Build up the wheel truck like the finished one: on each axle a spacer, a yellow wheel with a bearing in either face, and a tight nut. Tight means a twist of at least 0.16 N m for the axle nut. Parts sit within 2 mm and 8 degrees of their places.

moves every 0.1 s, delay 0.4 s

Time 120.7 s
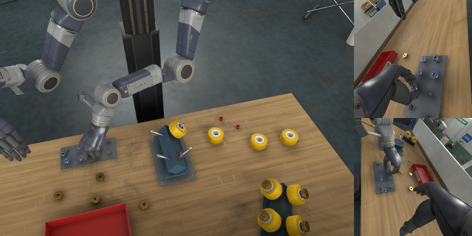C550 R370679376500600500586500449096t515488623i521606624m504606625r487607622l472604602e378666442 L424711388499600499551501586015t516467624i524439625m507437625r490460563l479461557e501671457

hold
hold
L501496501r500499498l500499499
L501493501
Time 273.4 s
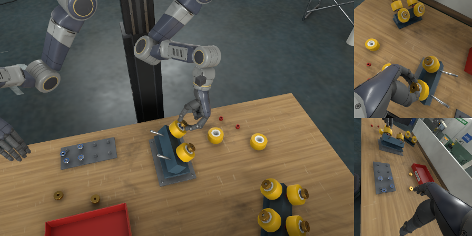C550 R370679376500600500586500449096t515488623i521606624m504606625r487607622l472604602e378666442 L506685402432571482429443542021t516471624i524436625m506434625r490458556l478458551e472663475

L500501501473527494500
L501501501473527494500t498484496e524514515
L501501501473527493500
L501501500473527493500
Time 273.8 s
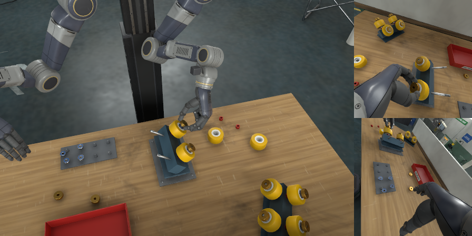C550 R370679376500600500586500449096t515488623i521606624m504606625r487607622l472604602e378666442 L505685402432571482444466576021t516471624i524436625m506434625r490457556l478458551e479671485

L501501500473527493500e548516512
L501501501473527493500e565515518
L501501501473528494500
L501502501473528494500
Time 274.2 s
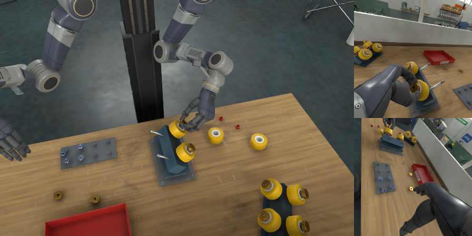C550 R370679376500600500586500449096t515488623i521606624m504606625r487607622l472604602e378666442 L505685402432571482485511598021t516471624i524436625m506434625r490457556l478458551e495679493

L501502501473527494500
L500501500473526494500
L500501499473526494500
L500501499473527494500
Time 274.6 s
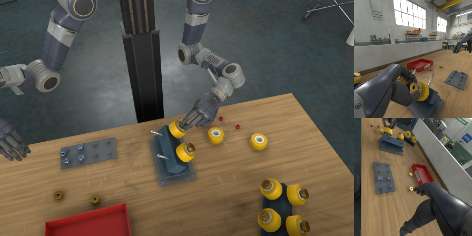C550 R370679376500600500586500449096t515488623i521606624m504606625r487607622l472604602e378666442 L506685402431571482528548583021t515471624i524436625m506434625r490457556l478458551e529683501

L500501500473527494500
L500501500473527494500t498486495i498508497
L499500500473527493500
L499500500473527493500e522477463
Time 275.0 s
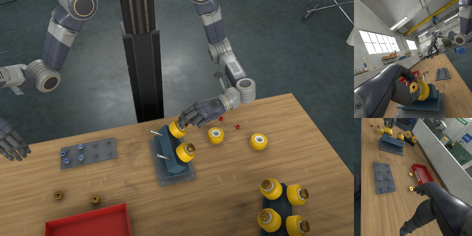C550 R370679376500600500586500449096t515488623i521606624m504606625r487607622l472604602e378666442 L506685402431570482560569540021t515470624i524435625m506433625r490457556l478458551e551677492

L500500500473528493500
L500500500473528493500
L500500500474527494500
L500500500474527493500e506479471
